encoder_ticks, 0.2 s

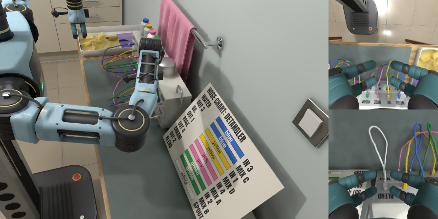R joints 84 26 -78 96 85 -100 -20, 467 -60 949, 1 0 -100, 2 100 0, 23, tips 19 -20 109, 19 20 109, -19 20 109, -19 -20 109. L joints 84 99 -59 144 111 -104 -42, 273 312 1021, 0 0 -100, 0 100 0, 24, tips 19 20 109, 19 -20 109, -19 -20 109, -19 20 109. Torso joints 654. Base. Camera 224 -723 1590, 31 65 -69, 93 -34 10
2999,2343,1166,3137,3010,912,1820,23,19,-20,109,19,20,109,-19,20,109,-19,-20,109,3004,3172,1381,3684,3316,869,1571,24,19,20,109,19,-20,109,-19,-20,109,-19,20,109,654,0,0,2048

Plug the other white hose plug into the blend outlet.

3005,2416,1191,3285,3058,883,1894,24,19,-21,109,19,20,109,-19,20,109,-19,-20,109,3001,3175,1377,3688,3311,875,1569,24,19,20,109,19,-20,109,-19,-20,109,-19,20,109,656,0,0,2048
